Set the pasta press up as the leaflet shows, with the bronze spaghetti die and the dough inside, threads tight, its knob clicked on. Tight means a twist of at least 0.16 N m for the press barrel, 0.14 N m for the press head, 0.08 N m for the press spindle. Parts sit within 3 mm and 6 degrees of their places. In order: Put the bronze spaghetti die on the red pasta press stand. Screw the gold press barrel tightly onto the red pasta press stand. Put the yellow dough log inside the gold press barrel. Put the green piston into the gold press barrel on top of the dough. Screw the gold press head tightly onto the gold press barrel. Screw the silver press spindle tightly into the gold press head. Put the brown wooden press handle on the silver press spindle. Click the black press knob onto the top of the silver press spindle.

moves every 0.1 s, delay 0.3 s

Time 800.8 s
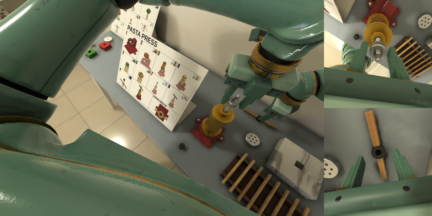C559 R617629315501600500567499575050e623547248 L551574296500600500593500464037e484515323

L499499499500447500500
L499500499500447500500
L500500499500447500500
L500499499500448500500
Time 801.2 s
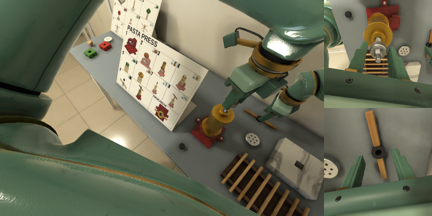C559 R617629315501600500567499575050e623547248 L551574296500600500585500552037e484505319

L500499500500448500500
L500499500500447500500e502485488
L499499500500447500500e500492494
L499499500500447499500e499498499
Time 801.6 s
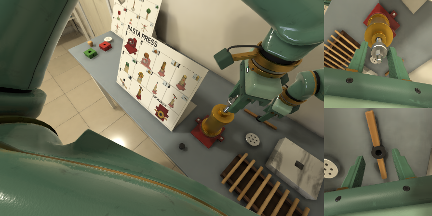C559 R617629315501600500567499575050e623547248 L551574296500600500530500595037e485496314

L500500500500447500500e499501501
L500500499500449500500e500501501
L500500499500458500500e500501501
L499499499500470500485e498501502
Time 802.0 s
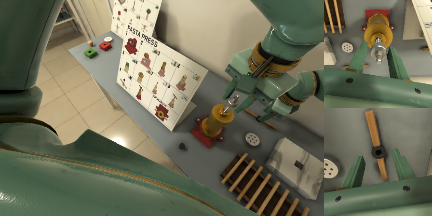C559 R617629315501600500567499575050e623547248 L551574297500600500452500588037e486492310

L499499500500484500500
L500499500500498500500
L500500500500512500500
L500500500500524500500
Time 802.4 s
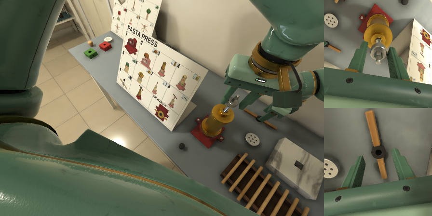C559 R617629315501600500567499575050e623547248 L551574296500600500405500532029e486492311

L500500500500538500492
L500500499500549500500
L501500499500553500500
L501500499500554500500
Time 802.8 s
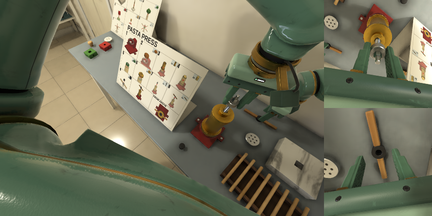C559 R617629315501600500567499575050e623547248 L551574296499600500411500545027e485494313

L501500499499554500500
L501500499499554500500
L501500499499554499500
L501500498499554499500
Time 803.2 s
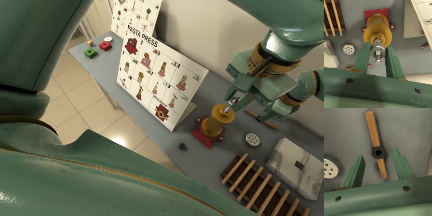C559 R617629315501600500567499575050e623547248 L551574296499600501467499594027e485504319

L501500498499554500500
L501500498499554500500
L501500497499554500500
L501500497499554500500
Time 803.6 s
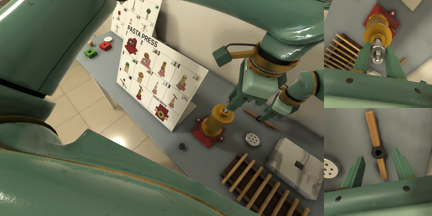C559 R617629315501600500567499575050e623547248 L551575297500600501538500593027e484514323

L500500497499554500500
L500500497499555500500e503527501
L500500496499554500500
L500500496499554500500
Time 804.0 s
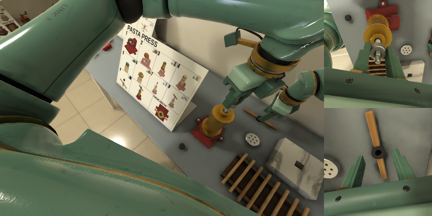C559 R617629315501600500567499575050e623547248 L551575297500600501596500527027e485524325

L499500497499554500500e505525497
L499500497499555500500
L499500497499555500500e502513498
L499500497499554500500e501505499
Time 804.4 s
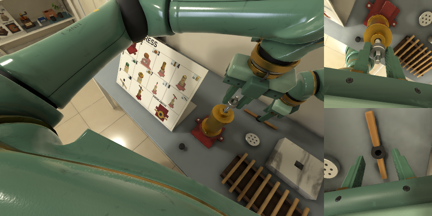C559 R617629315501600500567499575050e623547248 L551575297500600501585500448027e487534325

L499500497499554500500e501504499
L498500498499554500500e500502500
L498500498499554501500e500500500
L498500498499554501500e500500500
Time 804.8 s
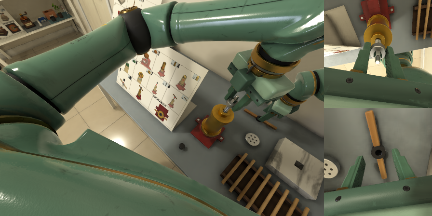C559 R617629315501600500567499575050e623547248 L552575297500600501520501402027e488541324

L498500499499555500500
L499500499500552500500
L499500499500543501500
L499500499500530500500
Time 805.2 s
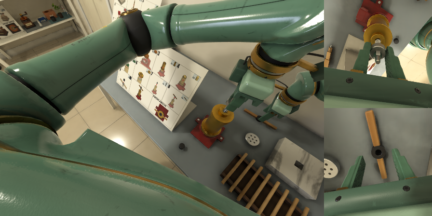C559 R617629315501600500567499575050e623547248 L552575297500600500442500419027e488542324

L499500500500516500500
hold
hold
L499500500500500500515
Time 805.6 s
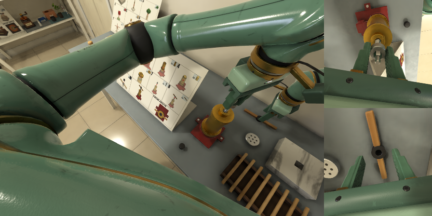C559 R617629315501600500567499575050e623547248 L551575296500600500405500470027e489547322

L499500500500498500510
L499500500500488500500
L500499499500476500500
L500499499500462500500
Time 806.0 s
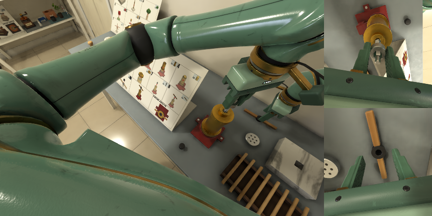C559 R617629315501600500567499575050e623547248 L551575297500600500403500475027e489547322

L499500499500451500500
L499500499499447500500e495481505
L500499500499446500500
L500499500500446500500
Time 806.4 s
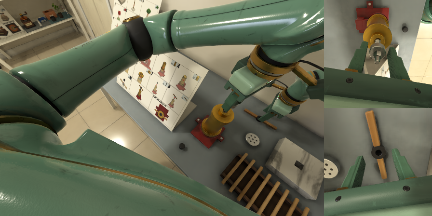C559 R617629315501600500567499575050e623547248 L551575297500600500418500442037e488543323

L500499499500446500500
L499499499500446500500
L499499500500446500500e496479500
L500499500500446500500
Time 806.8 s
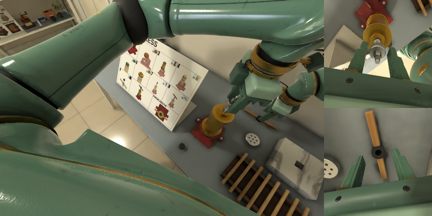C559 R617629315501600500567499575050e623547248 L551575296500600500487500401037e486533325

L500499500500446500500
L499499499500446500500
L499499499500446500500
L500499499500446500500
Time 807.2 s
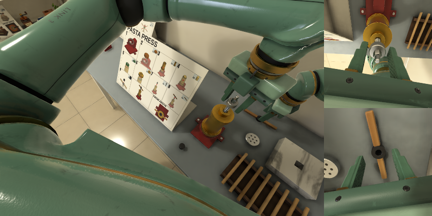C559 R617629315501600500567499575050e623547248 L551575296500600500556500417037e485523325

L500499499500446500500
L500499500500446500500
L500499500500446500500
L499499499500446500500
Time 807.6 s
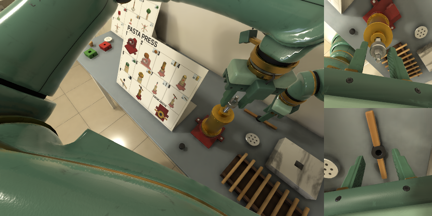C559 R617629315501600500567499575050e623547248 L551575296500600500600500497037e484513323

L499499499500448500500
L499499500500457500500
L500499500500470500483
L500500500500484500500
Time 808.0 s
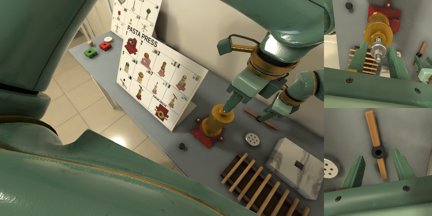C559 R617629315501600500567499575050e623547248 L551575296500600500570500572037e485503318

L499500500500497500500
L499500499500511500500
L499500499500522500500
L499500498500535500500e499514509
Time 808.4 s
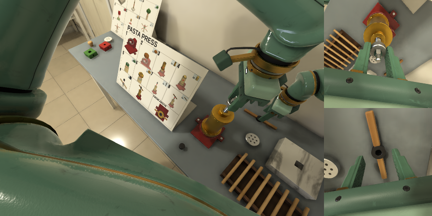C559 R617629315501600500567499575050e623547248 L552575297500600500529500596027e485497315

L499500499500545500490
L499500499499548500500
L499500499499549500500
L499500499500549500500
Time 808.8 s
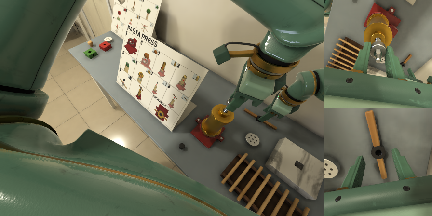C559 R617629315501600500567499575050e623547248 L552575297500600500549499587027e485501317

L500500499500549500500
L500500499500548500500e501520506
L500500499500548500500
L500500499499548500500
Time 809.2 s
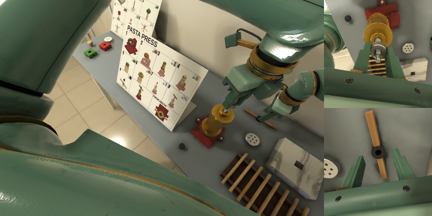C559 R617629315501600500567499575050e623547248 L551575297500600500595500532027e484511322

L500500499499548500500
L500500499500549500500
L501500499500547500500
L501500499500537500500
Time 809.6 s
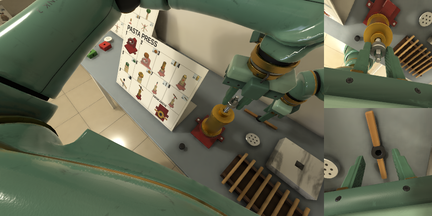C559 R617629315501600500567499575050e623547248 L551575296500600500587500451027e485519324

L501500499500528499500
L501500499500523499500
L501500499500522500500
L501500499499522500500
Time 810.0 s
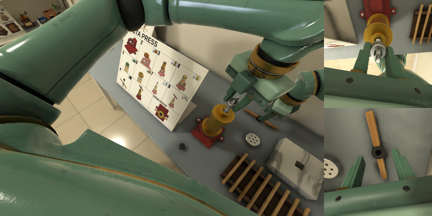C559 R617629315501600500567499575050e623547248 L551575296500600500537500407027e486528325

L501500498499522500500
L501500498500522500500
L501500498499523499500
L501500498499523499500
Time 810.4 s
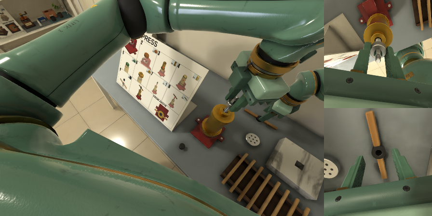C559 R617629315501600500567499575050e623547248 L551575297500600500503500400027e486532325

L500500498500522500500
L500500498500522500500
L500500498499522500500
L500500498500517500500
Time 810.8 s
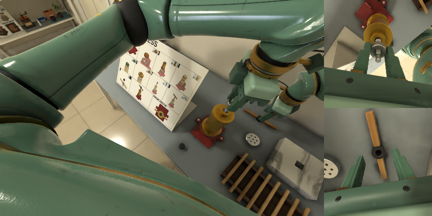C559 R617629315501600500567499575050e623547248 L551575297500600500468500405027e487536325

L499499499500497500500
L499499499500492500500
hold
hold
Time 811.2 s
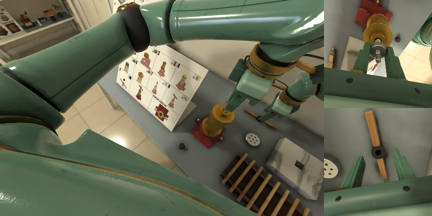C559 R617629315501600500567499575050e623547248 L551575297500600500442500418027e487539324

hold
L499499500500499500517
hold
hold
L500500499
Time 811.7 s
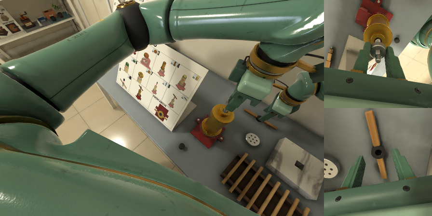C559 R617629315501600500567499575050e623547248 L551575297500600500448500415027e487538325

hold
hold
hold
R500507499500501500500
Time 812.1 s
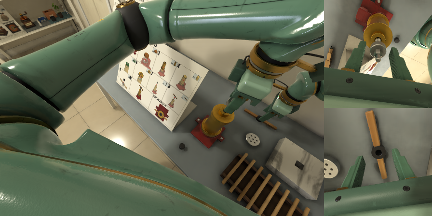C559 R617629315501600500567499575050e623547248 L551575297500600500448500414044e487538325

R501516499500502500500
R501518499
R500516500
R500509500
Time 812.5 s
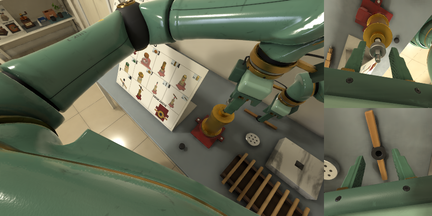C559 R617631315501600500567499574050e623548248 L551575297500600500448500414044e487538325

hold
hold
hold
R500499500500500500460
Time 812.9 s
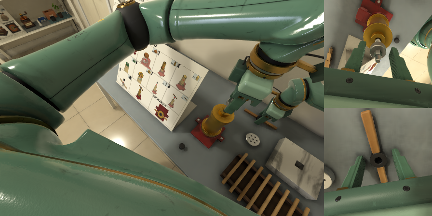C559 R618637315501600500568499573050e621552249 L551575297500600500448500414044e487538325

R500499500500500500460
R500499500500500500465
hold
hold
hold
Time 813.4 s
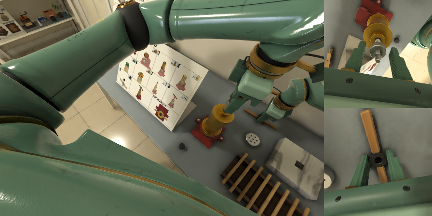C559 R618637315501600500568499573031e621552249 L551575297500600500448500414044e487538325

R499491499 L499490500
R499482499 L499481500
R498476499 L499476499
R497473498 L499473499
R494472497 L496474501
R490472497500501500500 L491478503500499500500
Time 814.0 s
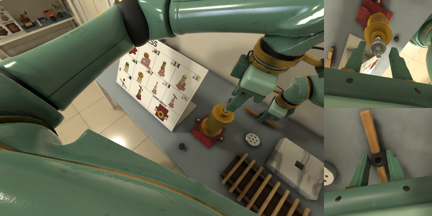C559 R618633315501600500568499573031e622549248 L551571297500600500448500414044e487535325

R483468496 L480486508500497500500
R476463494 L470495513500496500500
R470461493 L460502517500495500500
R467461491499501500500 L454505520500494501500
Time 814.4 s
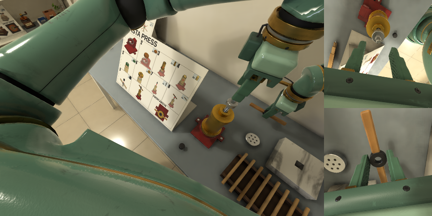C559 R615621314501600501568499573031e625543246 L549561298500600500449500414044e485525325

R465460490 L451506522500493501500e449508515
R465461491499501501500 L450507522499493501500
R466462491499501501500 L450507521499493501500
R466461490 L450507522500493501500
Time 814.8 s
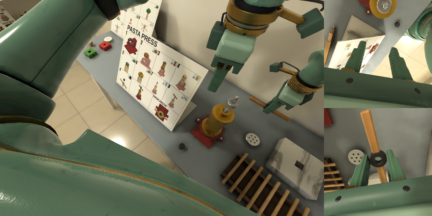C559 R603605311502600501569498572031e627534244 L533560305501600500456501410044e469525332

R465461491500501500500 L450507522500493501500
R464461491 L451507521500494501500
R464461491499501501500 L454507520500494501500
R465462490499501501500 L459506519500494501500
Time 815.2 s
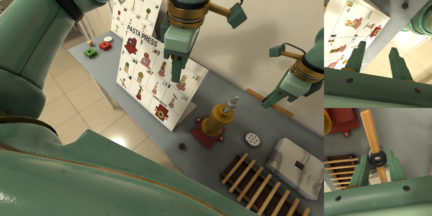C559 R588588307501600501570499572031e625525245 L511563314501600500466500406044e445529335

R466463491 L469504515500496501500
R467465492500501500500 L479503509500497501500
R473472493 L489501504
R479481494
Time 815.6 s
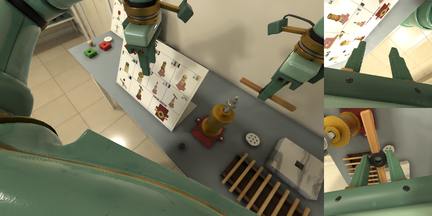C559 R573571303501600501571499570031e621516248 L492566323501600500475500403044e423532331

R486491496
R490498497
R486504496
R481509495500501500500
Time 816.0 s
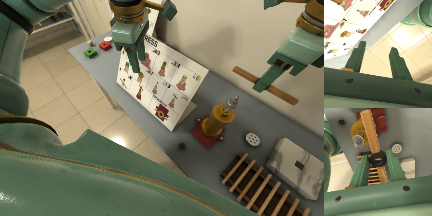C559 R561558300502600501572498570031e616509252 L486567326500600500477500403044e417533329

R481511495
R485510496
R491506497
hold
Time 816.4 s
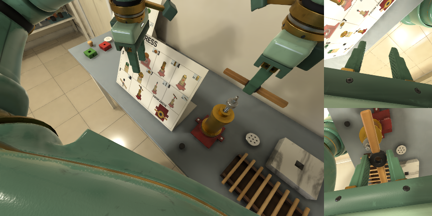C559 R556559298501600501572499569031e613510256 L486567326500600500477500403044e417533329

hold
hold
R500501500
R501502499
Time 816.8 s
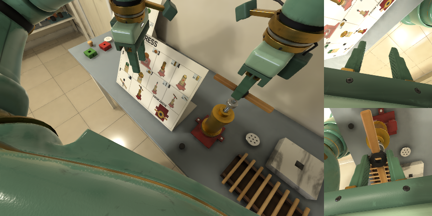C559 R550563297501600501572499569031e612511258 L486567326500600500477500403044e417533329

R501503498
R500504498
R500504499
R500505499
